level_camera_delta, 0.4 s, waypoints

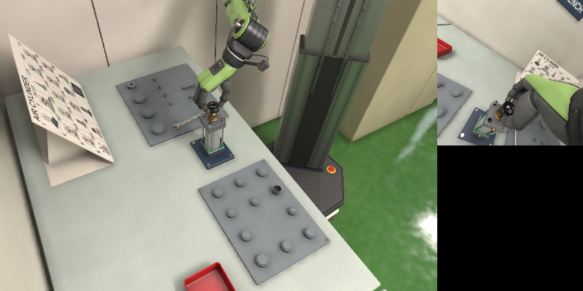R 6 684 714, 0 100 1, -92 0 -39, 28, tips 15 25 124, 24 68 125, 6 68 125, -10 43 56. Base. Camera 881, 2 77 64, 100 -3 0

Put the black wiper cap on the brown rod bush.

R500518500500493500485t501513497i499494498m500495498r500500500 B500500500
